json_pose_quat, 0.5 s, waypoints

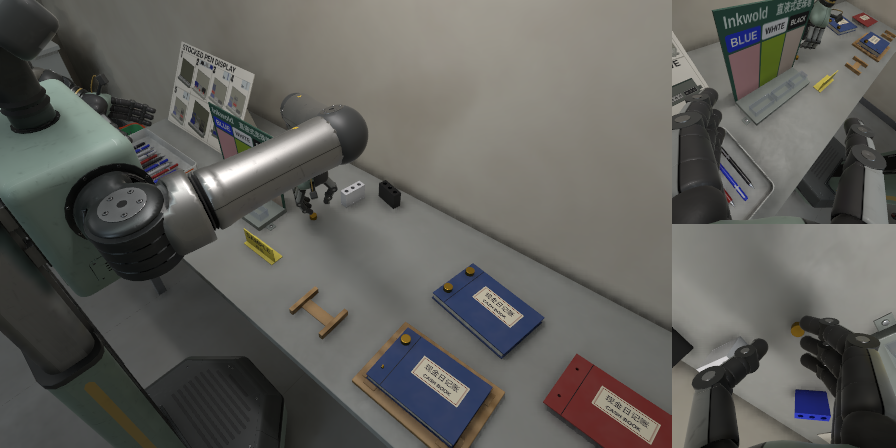R 562 -31 82, 14 1 -99, -84 53 -11, 34, tips 0 -26 145, 23 25 147, 0 25 147, -23 25 146. L 301 401 262, 54 -66 -51, -71 -69 14, 126, tips 0 76 145, 23 -74 147, 0 -74 147, -23 -74 147. Base. Camera -13 -738 900, 47 52 -71, 72 -70 -4
{"right": {"position": [0.562, -0.031, 0.082], "rotation": [0.064, -0.485, 0.872, -0.027], "gripper": 0.034, "thumb": [0.000, -0.026, 0.145], "index": [0.023, 0.025, 0.147], "middle": [0.000, 0.025, 0.147], "ring": [-0.023, 0.025, 0.146]}, "left": {"position": [0.301, 0.401, 0.262], "rotation": [0.246, 0.813, -0.309, 0.428], "gripper": 0.126, "thumb": [0.000, 0.076, 0.145], "index": [0.023, -0.074, 0.147], "middle": [0.000, -0.074, 0.147], "ring": [-0.023, -0.074, 0.147]}, "base": [0.000, 0.000, 0.000]}

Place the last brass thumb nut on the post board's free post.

{"right": {"position": [0.572, -0.003, 0.046], "rotation": [-0.002, -0.581, 0.814, -0.004], "gripper": 0.033}, "left": {"position": [0.300, 0.400, 0.261], "rotation": [0.246, 0.814, -0.304, 0.429]}, "base": [-0.001, -0.001, 0.000]}
